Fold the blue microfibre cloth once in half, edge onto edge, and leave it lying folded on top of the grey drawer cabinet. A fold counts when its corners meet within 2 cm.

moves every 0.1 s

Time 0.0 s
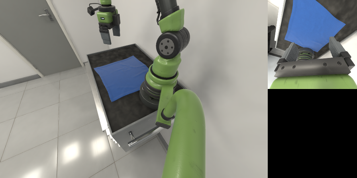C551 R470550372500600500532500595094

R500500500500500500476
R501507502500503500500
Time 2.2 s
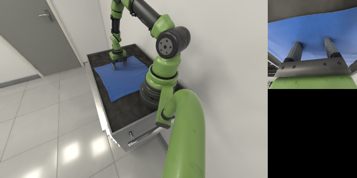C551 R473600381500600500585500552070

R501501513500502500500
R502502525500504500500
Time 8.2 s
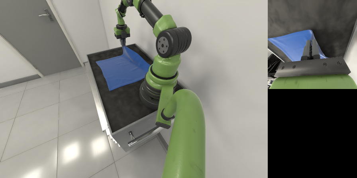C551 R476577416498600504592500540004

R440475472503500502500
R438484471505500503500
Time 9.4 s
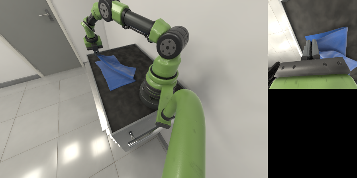C551 R433584397488596525592501540004

hold
hold
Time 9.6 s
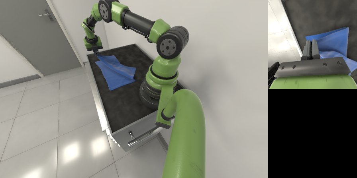C551 R433585397488596525592501540004

hold
R496505498502499501500
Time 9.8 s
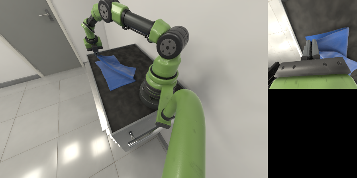C551 R433585397488596525592501540004

R492510496503497501500
R489518494504495500500
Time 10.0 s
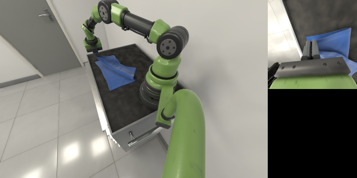C551 R431587396487595527591501542004

R489523495504494500500
R492525496504493499500
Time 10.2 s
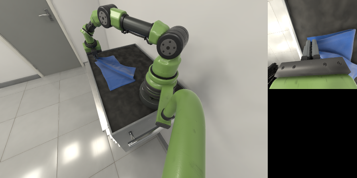C551 R429591395486595529589500545004

R495523498503494499500
R497517499
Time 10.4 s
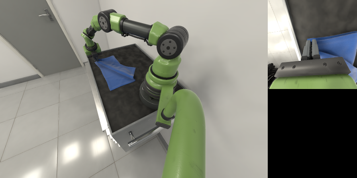C551 R429595395486594530588498548004

R499512499501497500500
R499506500500498500500
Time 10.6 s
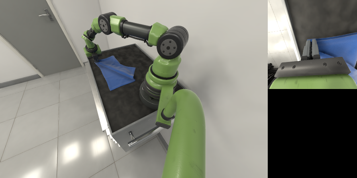C551 R428596395485594530587498549004

hold
R500501500
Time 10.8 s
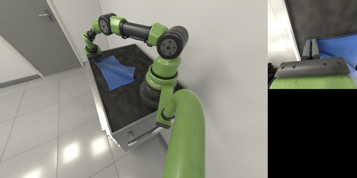C551 R428597395485594529587498549004

hold
hold
hold
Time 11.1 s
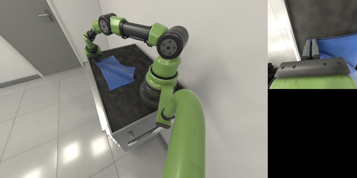C551 R428597395485594529587498549004

R497499498500500500512
R494498496500500500526
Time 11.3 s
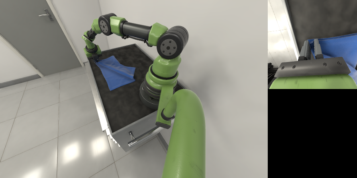C551 R428597394485594529587498549025

R493494494
R495489492500500499505
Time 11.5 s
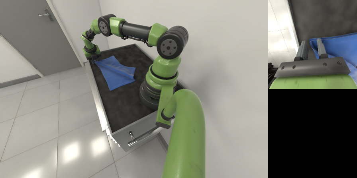C551 R427596393485594529587498549035

R503482493497500498500
R513478493492500496500
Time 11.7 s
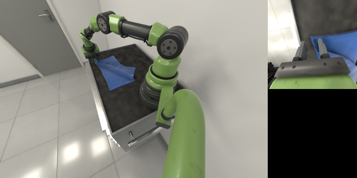C551 R427593392487595528587498549035

R532476492484499492500
R548476489477499489500
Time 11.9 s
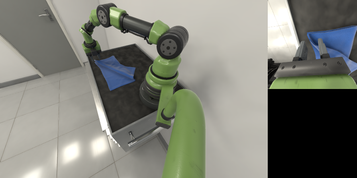C551 R432589391491598519587498550035

R560480486477499489500
R566485485482499491500
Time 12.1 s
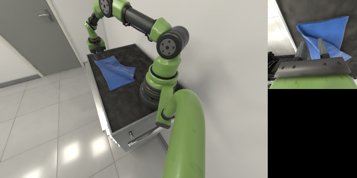C551 R442585389497600506586500550035

R570490484489499494500
R571495484
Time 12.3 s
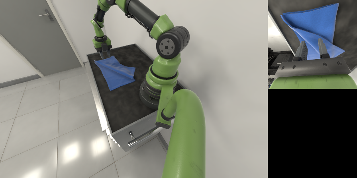C551 R453584386499600501586500551035

R572498483498499498500
R571502483
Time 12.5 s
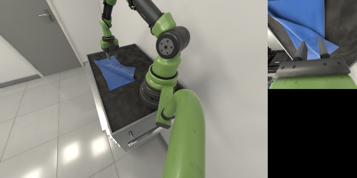C551 R465584384500600500586500552035

R571505483500499500500
R570507484
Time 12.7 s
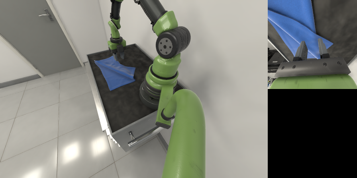C551 R476585381499600500585501552035

R564509485499499499500
R556511487497499497500
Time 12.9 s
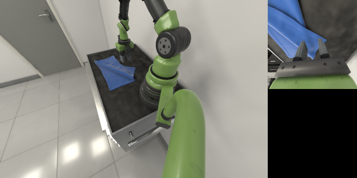C551 R487586378499600499585501552035

R544511490
R533510492496500497500
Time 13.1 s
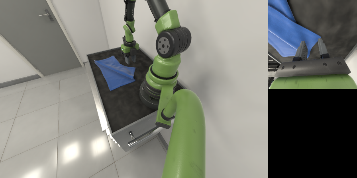C551 R494588377501600497585501553035

R522508495
R513506497
